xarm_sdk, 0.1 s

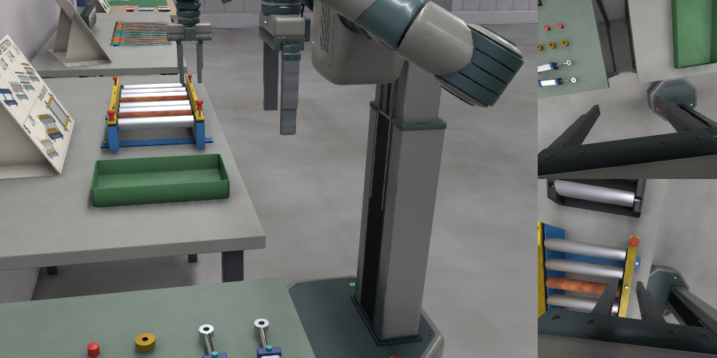R 434 -331 122, 0 1 -100, -100 0 0, 41. L 346 520 258, 0 0 -100, 0 -100 0, 128. Base. Camera 551 1462 544, -18 -90 -39, -98 19 1
right.set_servo_cartesian([434.4, -331.2, 122.2, 180.0, 0.5, -89.9])
right.set_gripper_position(273)
left.set_servo_cartesian([345.9, 519.9, 258.2, 179.9, 0.1, 0.1])
left.set_gripper_position(850)
base.move(0.0, 0.0, 0.0)

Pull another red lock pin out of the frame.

right.set_servo_cartesian([433.8, -395.8, 118.6, 180.0, 0.0, -89.9])
left.set_servo_cartesian([345.9, 520.0, 257.7, 179.9, 0.0, 0.1])
base.move(0.0, 0.1, 0.0)
